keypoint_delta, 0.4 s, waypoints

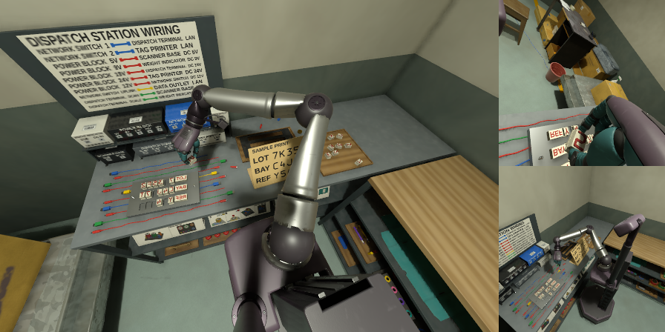R -228 520 388, -16 99 -2, -50 -10 -86, 13, tips 15 26 124, 15 63 125, 7 45 63, -10 43 56, -22 42 51. Base. Camera 773, 0 83 56, 100 0 0

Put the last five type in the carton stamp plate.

R439548476488499480511501498t502516495i503483495m500500500r500499501l500500500 B500500500
